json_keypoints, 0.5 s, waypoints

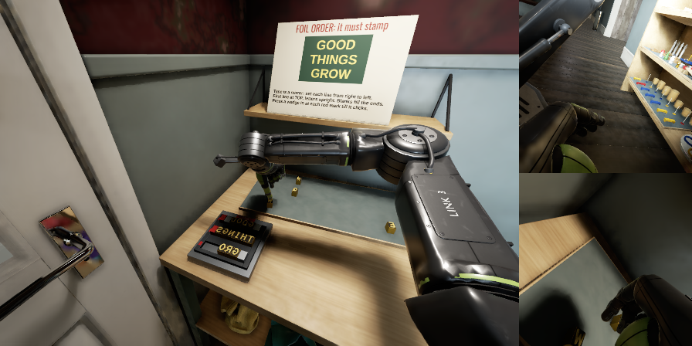R 554 -299 929, -8 -22 -97, 81 -59 6, 21, tips 15 21 124, 15 72 125, 6 44 73, -10 40 62, -22 39 58. L -63 380 401, -65 51 -56, 66 75 -7, 96, tips 15 12 123, 21 -106 124, 4 -106 125, -13 -107 122, -28 -104 102. Base. Head -26 31. Camera 102 -40 1299, 77 -38 -51, -44 -90 0
{"right": {"points": [564.0, -273.2, 1045.8, 537.6, -287.1, 927.7, 571.0, -311.5, 930.4], "thumb": [15.1, 21.3, 123.9], "index": [15.1, 72.0, 125.2], "middle": [6.0, 43.5, 72.8], "ring": [-9.9, 40.1, 62.5], "little": [-21.5, 39.4, 57.7]}, "left": {"points": [14.9, 318.4, 468.9, -24.5, 423.8, 397.4, -100.7, 336.6, 405.1], "thumb": [15.0, 12.0, 123.1], "index": [21.1, -105.7, 124.2], "middle": [4.0, -106.2, 125.3], "ring": [-12.6, -106.9, 121.5], "little": [-28.2, -104.4, 102.2]}, "base": [0.0, 0.0, 0.000], "head": [-0.452, 0.535]}

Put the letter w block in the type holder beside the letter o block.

{"right": {"points": [553.1, -301.1, 1032.1, 536.9, -288.6, 912.1, 569.9, -313.7, 912.2], "thumb": [15.3, 21.4, 123.9], "index": [15.0, 71.6, 125.2], "middle": [5.8, 43.9, 73.5], "ring": [-10.0, 40.1, 65.1], "little": [-21.1, 39.3, 58.8]}, "left": {"points": [14.8, 318.5, 469.1, -24.6, 423.9, 397.6, -100.7, 336.7, 405.3]}, "base": [0.0, -0.1, 0.000]}
